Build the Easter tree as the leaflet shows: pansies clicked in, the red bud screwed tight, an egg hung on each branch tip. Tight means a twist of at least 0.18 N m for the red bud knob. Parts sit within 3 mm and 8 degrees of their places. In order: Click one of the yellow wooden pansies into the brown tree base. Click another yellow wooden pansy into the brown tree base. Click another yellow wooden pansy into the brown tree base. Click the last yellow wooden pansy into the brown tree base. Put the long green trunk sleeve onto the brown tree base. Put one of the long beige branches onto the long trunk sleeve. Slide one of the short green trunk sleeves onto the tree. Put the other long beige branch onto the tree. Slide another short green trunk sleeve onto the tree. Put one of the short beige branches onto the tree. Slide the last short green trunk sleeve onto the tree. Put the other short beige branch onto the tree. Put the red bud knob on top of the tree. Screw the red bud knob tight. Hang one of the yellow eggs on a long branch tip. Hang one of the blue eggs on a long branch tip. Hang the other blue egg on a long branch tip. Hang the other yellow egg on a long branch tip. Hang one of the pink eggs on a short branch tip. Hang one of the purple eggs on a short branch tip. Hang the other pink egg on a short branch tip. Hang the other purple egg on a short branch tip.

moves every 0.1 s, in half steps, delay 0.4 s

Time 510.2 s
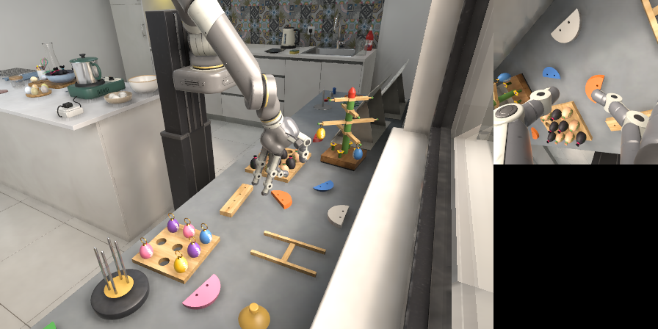C529 R526622463537590523423544454049t500462676i530625657m500535678r470625657e449490494

R448498474484470495500
R447500475482468493500
R447500475482468493500
R444502474484468495500
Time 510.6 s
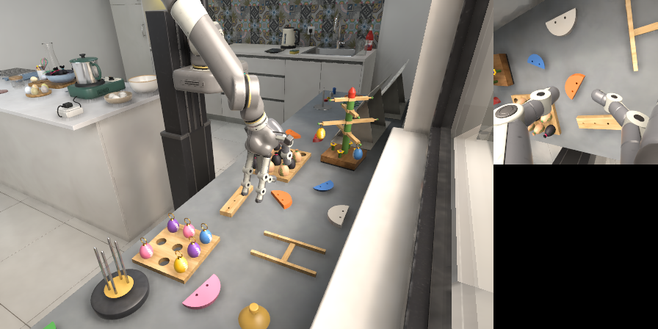C529 R515621457536591521439540432049t500462676i530625657m500535678r470625657e440491495

R444504474486468495500
R445510473486468495500e455522503
R441514471484468495500
R441516471485468496500
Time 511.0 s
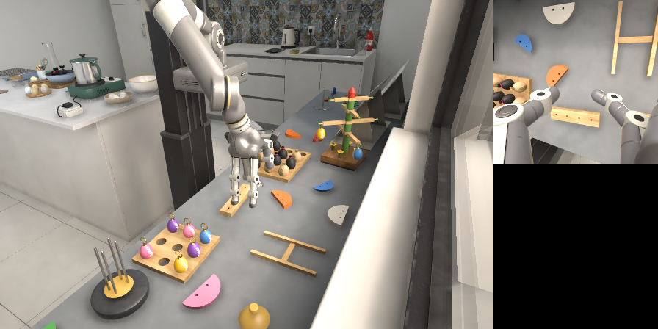C529 R503621452535592517460532414049t500462676i530625657m500535678r470625657e431492497

R443518473485468496500
R443520473485468496500
R439522471483468497500
R440522470484468499500
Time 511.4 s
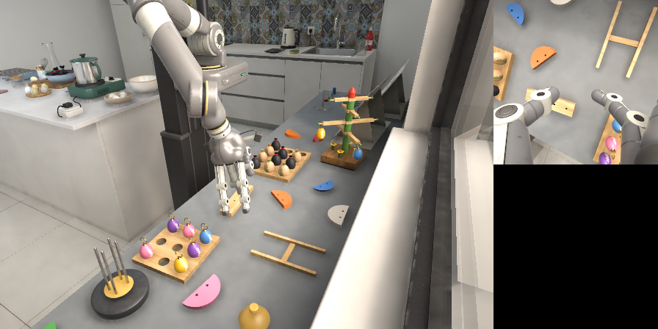C529 R490624446535592515484522404049t500462676i530625657m500535678r470625657e421497497

R443524473486468498500
R444526472486470498500e467536502
R449526475488474497500
R458530476490480500500
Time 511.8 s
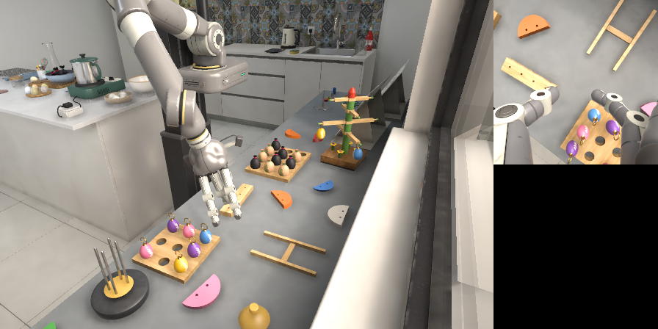C529 R475630439533593513513509401049t500462676i530625657m500535678r470625657e414503498

R469538478493488500500
R477540479
R481534484
R487524489
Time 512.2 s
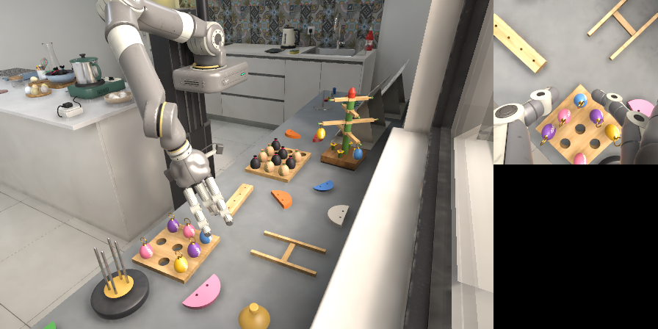C529 R465635434533594511530501405049t500462676i530625657m500535678r470625657e409511498

R495518494
R498510494
hold
hold
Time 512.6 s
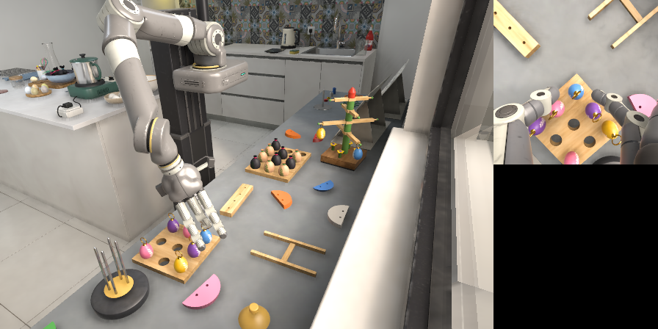C529 R461643430533594511532500405049t500462676i530625657m500535678r470625657e408518496

hold
R501502502t500502500i500499500m500497499r500499501
R500508500t500504499i500496503m500493498r500494505
R500516500t500501500i500499500m500498500r500499500
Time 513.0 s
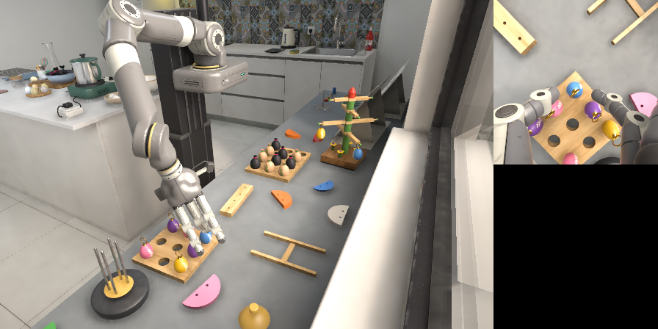C529 R460644429533594511532500405049t500462676i530625657m500535678r470625657e408519495

R501522502t500504499i500497503m500495499r500496503
R500530503t500500501i500503498m500503501r500504497
R500534503
R501534502i500502498e499528496
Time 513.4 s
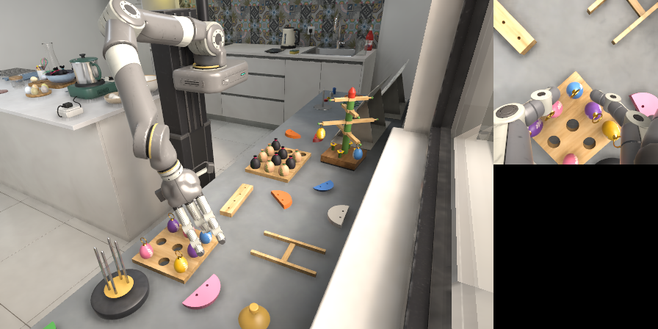C529 R461646430533594510532500405043t500465675i530622659m500531677r470621660e409521495

R503530500t500499500e499528496
R501524502
R500518500
R500514500
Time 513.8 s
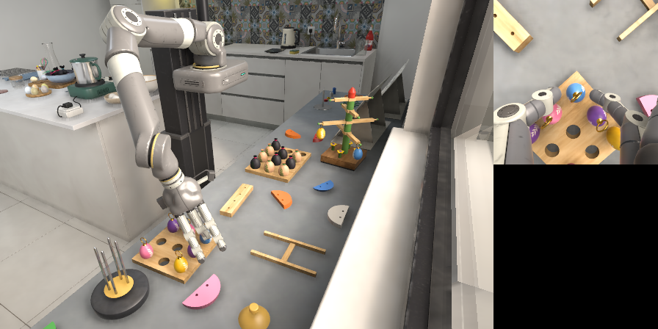C529 R461654430533594511532500405045t500465676i530624657m500533678r470625657e409526494

R500510500
hold
hold
hold
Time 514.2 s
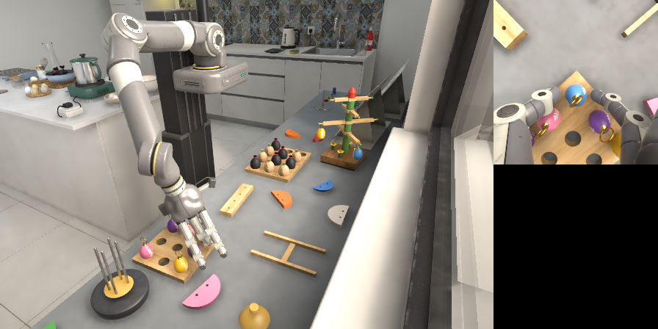C529 R461657430533594511532500405046t500464676i530624657m500533678r470625657e409529493

Rt500505500m500495500
hold
Rt500505500
Rt500505500m500495500
Rt500505500m500495500
Rt500503499i500499501m500496499r500499501
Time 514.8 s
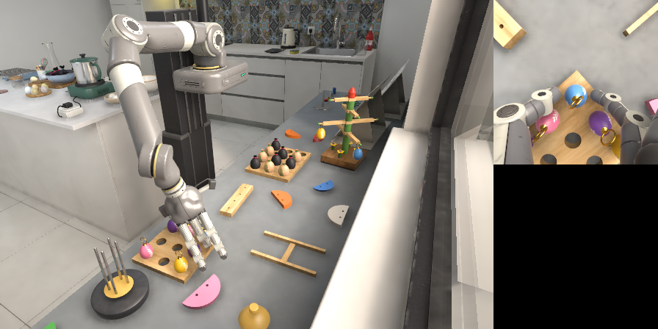C529 R461658430533594510532500405043t500466676i530625657m500532678r470625657e409530493

Rt500503499i500494505m500495498r500495504
Rt500504499i500493506m500493498r500493506
Ri500492506r500493506
Ri500492506m500494499r500492506
